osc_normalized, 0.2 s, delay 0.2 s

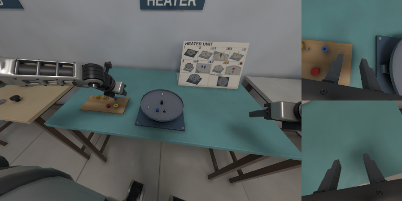R 450 -300 955, 57 4 -82, 7 -100 0, 45. L 466 292 909, 57 2 -82, 4 -100 0, 34. Base. Head 17 44. Camera 119 24 1250, 69 21 -70, 29 -96 0

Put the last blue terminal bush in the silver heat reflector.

[0.000, 0.000, 0.000, 0.000, 0.000, 0.000, 0.17, 0.018, 0.145, -0.060, -0.003, 0.000, 0.025, 0.34, 0.000, 0.000, 0.000, 0.000, 0.000]
